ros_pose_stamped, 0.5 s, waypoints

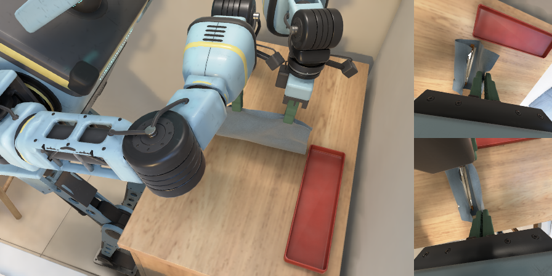R 442 1 147, 11 -11 -99, -1 -99 11, 2. L 556 1 145, -4 -11 -99, -1 -99 11, 8. Base. Camera 538 -565 771, -17 58 -79, 96 27 -1
right_pose: {position: {x: 0.4418, y: 0.0010, z: 0.1471}, orientation: {x: 0.997, y: -0.003, z: 0.056, w: 0.056}}
right_gripper: {position: 0.0024}
left_pose: {position: {x: 0.5563, y: 0.0005, z: 0.1455}, orientation: {x: 0.998, y: -0.006, z: -0.022, w: 0.057}}
left_gripper: {position: 0.0078}
base: {forward: 0.0000, left: 0.0000, turn_left: 0.000}

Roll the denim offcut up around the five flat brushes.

right_pose: {position: {x: 0.4419, y: 0.0201, z: 0.1504}, orientation: {x: 0.997, y: -0.003, z: 0.054, w: 0.056}}
right_gripper: {position: 0.0011}
left_pose: {position: {x: 0.5577, y: 0.0192, z: 0.1501}, orientation: {x: 0.998, y: -0.006, z: -0.023, w: 0.058}}
left_gripper: {position: 0.0080}
base: {forward: 0.0000, left: -0.0001, turn_left: 0.000}
